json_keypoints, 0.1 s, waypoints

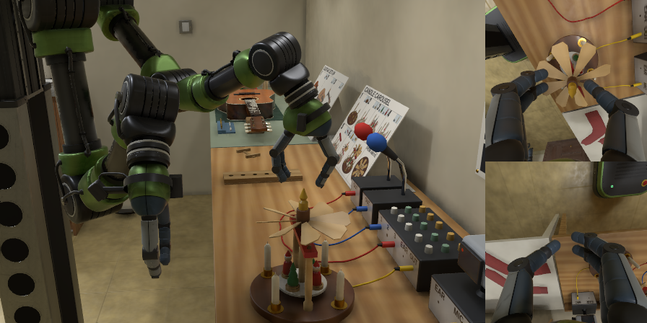R 263 -542 212, 0 0 -100, 0 100 0, 16, tips 0 -17 146, 12 16 146, -12 16 147. L 524 -306 249, -6 5 -100, 88 -47 -7, 54, tips 0 36 145, 12 -35 147, -12 -35 146. Base. Camera 353 -1191 576, 6 95 -31, 100 -7 -2
{"right": {"points": [263.5, -541.9, 332.4, 263.6, -559.8, 212.3, 263.4, -523.3, 212.5], "thumb": [0.0, -17.4, 145.5], "index": [11.5, 16.1, 146.4], "middle": [-11.5, 16.2, 146.5]}, "left": {"points": [531.2, -311.7, 368.3, 557.1, -323.5, 246.0, 491.6, -288.8, 251.3], "thumb": [0.0, 36.2, 145.3], "index": [11.5, -35.1, 146.7], "middle": [-11.5, -35.1, 146.4]}, "base": [0.0, 0.0, 0.000]}

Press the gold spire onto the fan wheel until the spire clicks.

{"right": {"points": [263.4, -541.1, 332.8, 263.4, -559.3, 212.8, 263.3, -522.5, 212.8], "thumb": [0.0, -17.8, 145.6], "index": [11.5, 16.7, 146.9], "middle": [-11.5, 16.8, 146.6]}, "left": {"points": [525.3, -274.1, 367.5, 557.3, -287.2, 245.0, 480.8, -251.7, 250.4], "thumb": [0.0, 43.5, 145.3], "index": [11.5, -42.9, 146.7], "middle": [-11.5, -42.9, 146.5]}, "base": [0.0, -0.8, 0.000]}
